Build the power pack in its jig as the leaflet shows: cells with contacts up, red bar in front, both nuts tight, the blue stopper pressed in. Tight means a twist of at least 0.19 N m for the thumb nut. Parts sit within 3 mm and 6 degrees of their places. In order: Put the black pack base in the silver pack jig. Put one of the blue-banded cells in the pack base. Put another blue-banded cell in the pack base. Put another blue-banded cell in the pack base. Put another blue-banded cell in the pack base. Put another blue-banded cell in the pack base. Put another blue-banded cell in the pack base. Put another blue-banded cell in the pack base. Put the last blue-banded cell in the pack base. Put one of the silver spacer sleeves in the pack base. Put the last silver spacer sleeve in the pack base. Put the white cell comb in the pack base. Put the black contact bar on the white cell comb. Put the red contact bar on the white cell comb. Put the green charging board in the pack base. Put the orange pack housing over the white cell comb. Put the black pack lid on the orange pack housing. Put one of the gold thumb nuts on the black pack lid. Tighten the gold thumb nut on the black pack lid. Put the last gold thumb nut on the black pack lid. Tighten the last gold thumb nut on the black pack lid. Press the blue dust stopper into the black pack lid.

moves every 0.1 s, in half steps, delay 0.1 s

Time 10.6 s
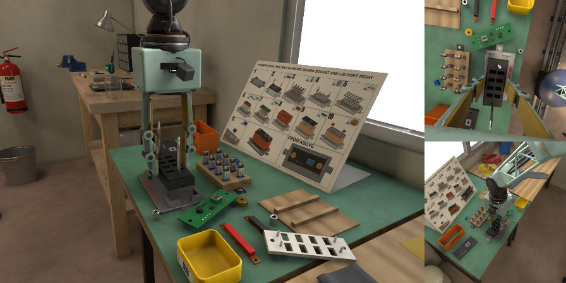C520 R474560392502600503411503454059e402385374

R500516500
hold
R500498500
hold
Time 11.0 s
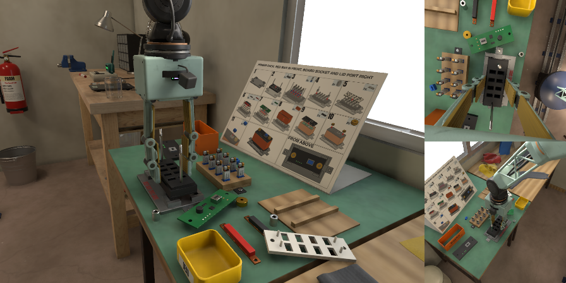C520 R474563391503600502411503454059e404387374

hold
R502504499500502500500
R502508499
R501510502
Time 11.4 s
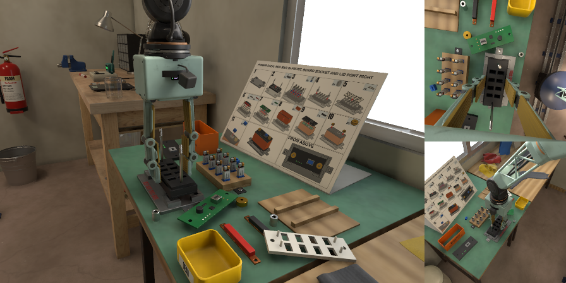C520 R474563391503600502411503454059e404387374

R501510502
R499510503
R498510501
hold
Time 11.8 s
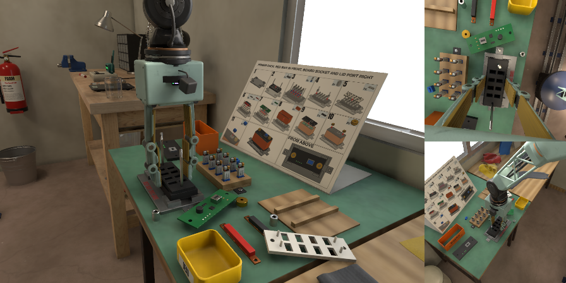C520 R474566391503600502411503454059e405389374

hold
R498502501500500500514
R498502501500500500513
hold
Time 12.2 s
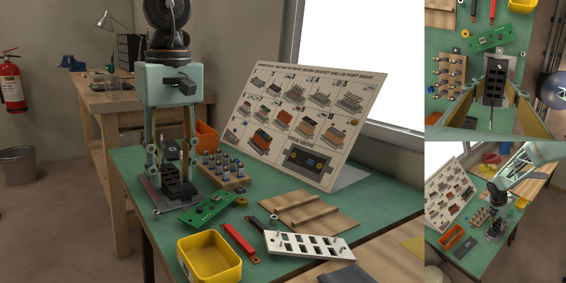C520 R474566391503600502411503454060e405389374

R500500500
hold
hold
hold
R500484500
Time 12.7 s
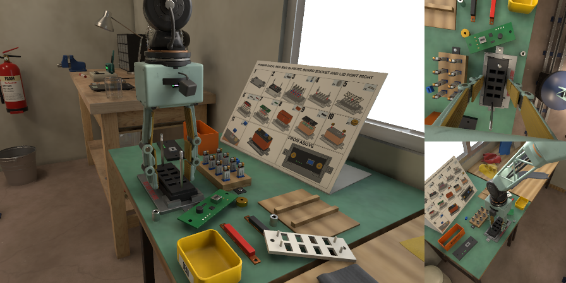C520 R474566391503600502411503454072e405389374

R500468500500500500468
R502454504
R512450510
R527452522
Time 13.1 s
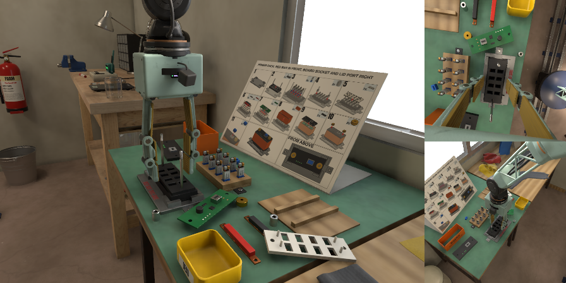C520 R474561391503600502411504454062e403386374

R544458536499500503477
R552472556
R556486572
R551494579
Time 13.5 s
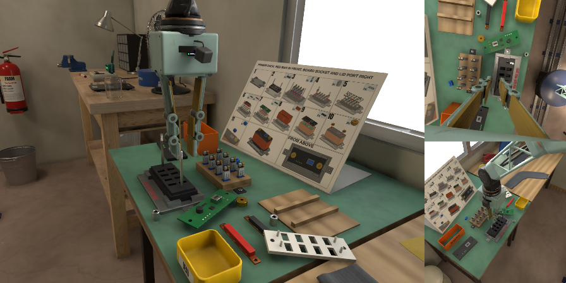C520 R483552399502600502411503454025e402386377

R546500573
R535506556
R527514538
R515522519
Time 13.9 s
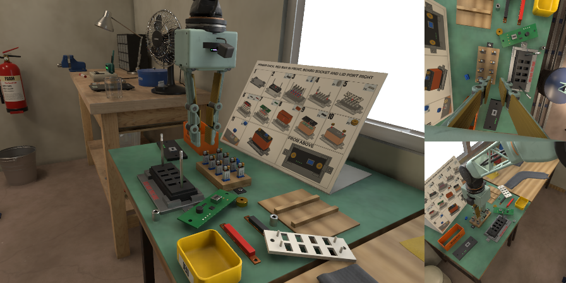C520 R492551413501600501411501454025e406395385

R504524507
R500516500
hold
hold
